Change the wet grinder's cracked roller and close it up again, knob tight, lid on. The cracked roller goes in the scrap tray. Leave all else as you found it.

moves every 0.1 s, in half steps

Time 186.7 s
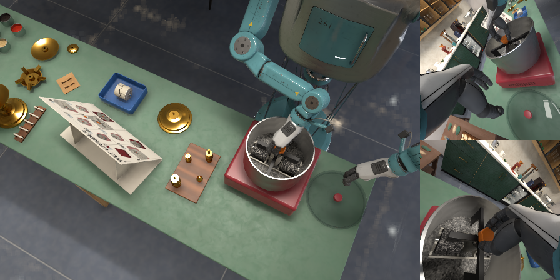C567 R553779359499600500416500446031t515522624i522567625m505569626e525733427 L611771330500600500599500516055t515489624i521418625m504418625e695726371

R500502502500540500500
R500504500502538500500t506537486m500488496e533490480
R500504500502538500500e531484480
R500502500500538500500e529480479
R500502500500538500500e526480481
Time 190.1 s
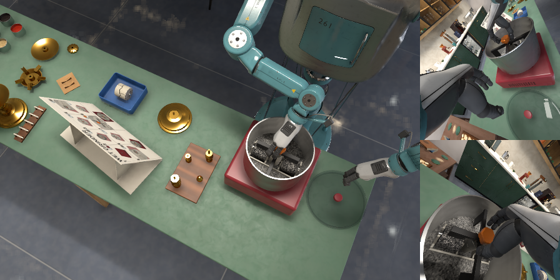C567 R553779359499600500433499426056t515511625i521582625m504582625e516724427 L611771330500600500599500516055t515489624i521418625m504418625e695726371

R502500500500422498500e437476530
R500500500502422498500
R498498502500422498500
R500498502500420498500
R500498500500420498500e464464519
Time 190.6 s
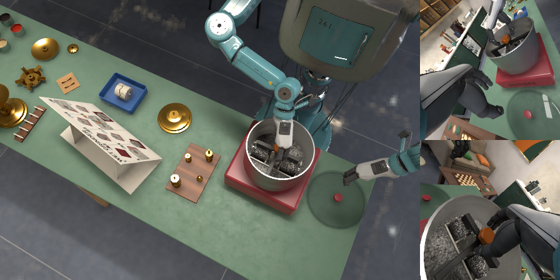C567 R554779360499600500497500400056t515511625i521582625m504582625e502718434 L611771330500600500599500516055t515489624i521418625m504418625e695726371

R500500500500420500500
R498500500500422500500
R498500500500426498500
R496498497500430498500
R496498497500430498500
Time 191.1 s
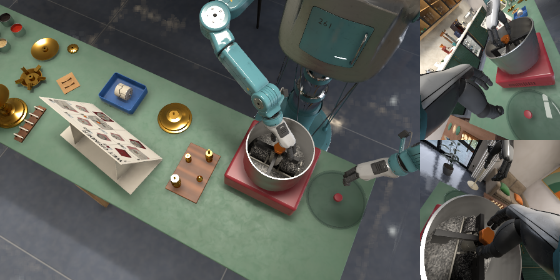C567 R553779360499600500561500421056t515511625i521582625m504582625e498710435 L611771330500600500599500516055t515489624i521418625m504418625e695726371

R498500500500428500500
R500500500500426500500
R500500502500422500500
R502498502500426498500
R502498500500436500500
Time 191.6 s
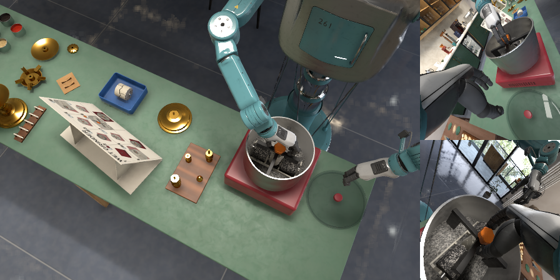C567 R553779360500600499597499474056t515511625i521582625m504582625e507715429 L611771330500600500599500516055t515489624i521418625m504418625e695726371

R500500500500448500500
R500500500500462500500
R500500500500476502500
hold
hold
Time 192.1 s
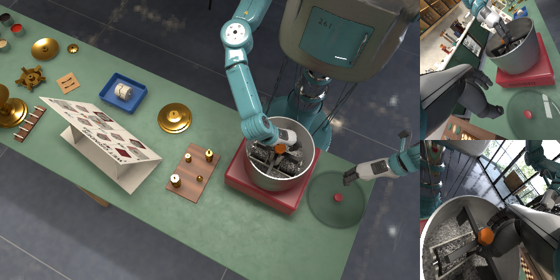C567 R553778360500600499600500504056t515511625i521582625m504582625e515715423 L611771330500600500599500516055t515489624i521418625m504418625e695726371

R498500500500500500500
hold
hold
Rt500502500i500497500m500498500
Rt500505500i500495500m500495500
Ri500495500
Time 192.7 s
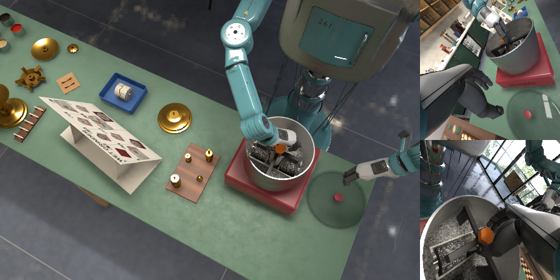C567 R553778360500600499600500504050t515514625i521579625m504579625e515715423 L611771330500600500599500516055t515489624i521418625m504418625e695726371

Rt500504500i500495500m500495500
Rt500504500i500495500m500495500
Rt500504500i500495500
Rt500504500i500496500m500496500
Rt500505500i500496500m500496500
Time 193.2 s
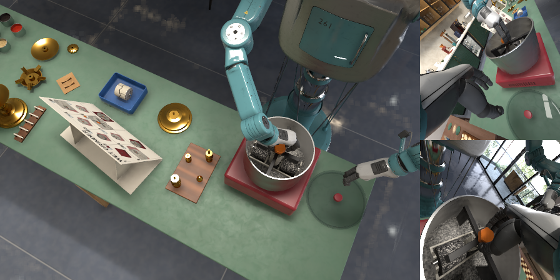C567 R553778360500600499600500504038t515520625i521572625m505573625e515715423 L611771330500600500599500516055t515489624i521418625m504418625e695726371

Rt500505500i500496500m500496500
Rt500500499i500496500m500496500
Rt500507499m500499500
Rt501521495i499488497m500495498
R500502500t503534488i499480493m500490496
Rt504537486i499477492m500488496
Rt503537486i499476492m500487496
hold
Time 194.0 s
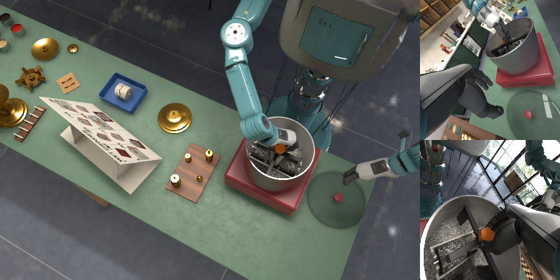C567 R553779360500600499600500504031t515523624i521569625m504570625e515716423 L611771330500600500599500516055t515489624i521418625m504418625e695726371

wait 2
R500500498500506500500
R500500498500512500500
R502500498500518500500
R502500498500524500500e475494513
R502500498500530500500
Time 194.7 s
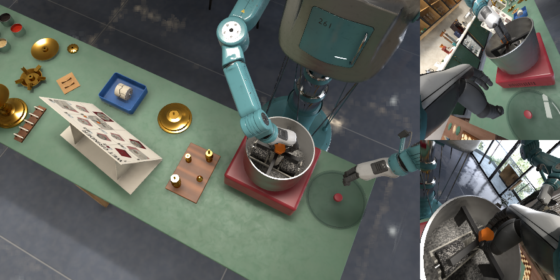C567 R553779360500600499600500492031t515523624i521569625m504569625e512715425 L611771330500600500599500516055t515489624i521418625m504418625e695726371

R500500498500536500500
R500500498500540500500
R500500498500540500500
R500500498500538500500
R500500498498538500500
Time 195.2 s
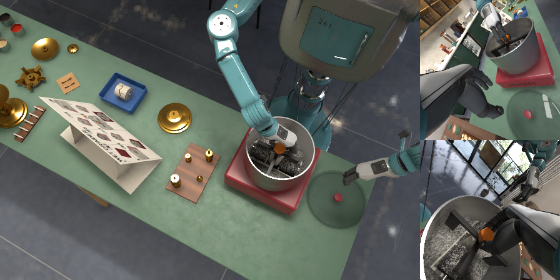C567 R553779360499600500592500460031t515523624i521569625m504569625e504714431 L611771330500600500599500516055t515489624i521418625m504418625e695726371

R500500498498540500500e477482514
R500500498500540500500
R501500496500538500500
R499500496500538500500
R498500498500540500500
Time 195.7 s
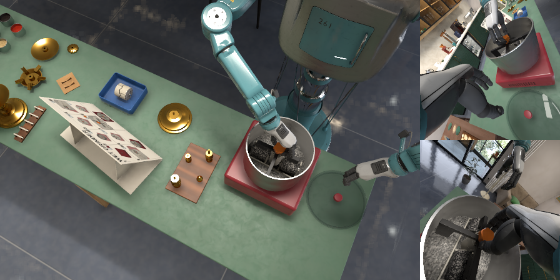C567 R553779360499600499573500431031t515523624i521569625m504569625e499709434 L611771330500600500599500516055t515489624i521418625m504418625e695726371

R498500498500540500500e494480501
R498500498500538500500
R498500498500538500500
R498500498500540500500
R500500498500540500500
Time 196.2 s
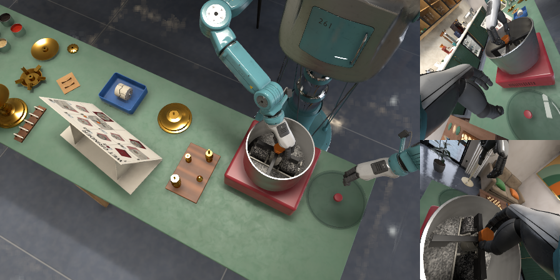C567 R554779360499600500545500411031t515523624i521569625m504569625e498708434 L611771330500600500599500516055t515489624i521418625m504418625e695726371

R498500498500540500500e504514499
R498500498500540500500
R498500498500540500500
R498500498500540500500
R498500498500540500500
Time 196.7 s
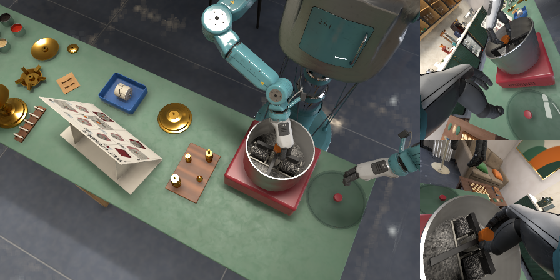C567 R554779360499600500511500401031t515523624i521569625m504569625e500712434 L611771330500600500599500516055t515489624i521418625m504418625e695726371

R498500498500538500500
R498500498500538500500
R498500498500538500500e519508485
R498500498500540500500
R498500498500540502500
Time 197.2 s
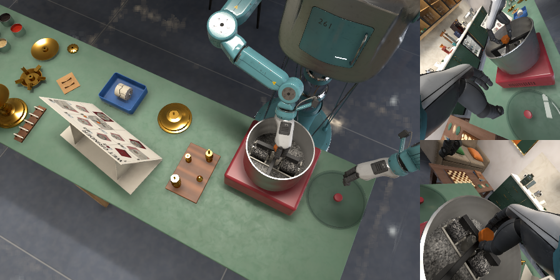C567 R554779359500600500476500403031t515523624i521569625m504569625e505716431 L611771330500600500599500516055t515489624i521418625m504418625e695726370

R498500498500540502500
R498500498500538500500
R498500498500538500500
R498500498500538500500e530506481
R498500498500540500500
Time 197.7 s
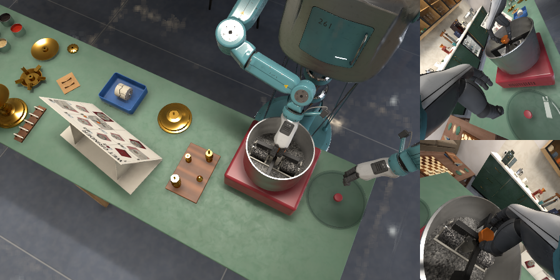C567 R554779359500600500445500417031t514523624i521568625m504569625e511719427 L611771330500600500599500516055t515489624i521418625m504418625e695726371

R498500498502540500500
R498500500502538500500
R498500500500538502500
R498500500500538502500
R498500500500538500500
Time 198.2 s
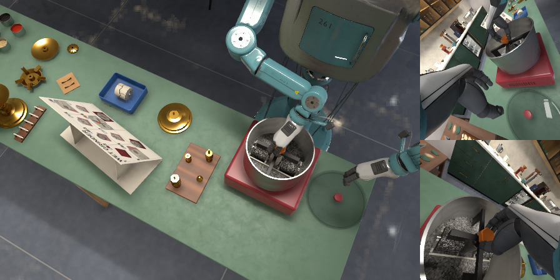C567 R553779359499600500420499441031t514523624i521568625m504569625e520722423 L611771330500600500599500516055t515489624i521418625m504418625e695726371

R498500500502540500500e534502484
R498500500502540500500
R500500500500538500500
R500500500500538500500e533496486
R500500502500538500500e532486484
